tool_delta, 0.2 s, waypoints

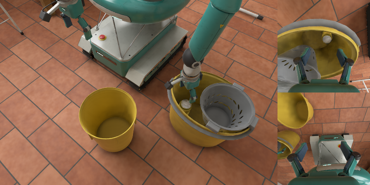R -221 493 571, 0 100 0, -78 0 62, 96. L 218 724 447, 13 99 0, -33 4 94, 80. Camera 993, 0 85 53, 100 0 0

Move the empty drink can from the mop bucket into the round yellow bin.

R500500500 L496507539501500500500
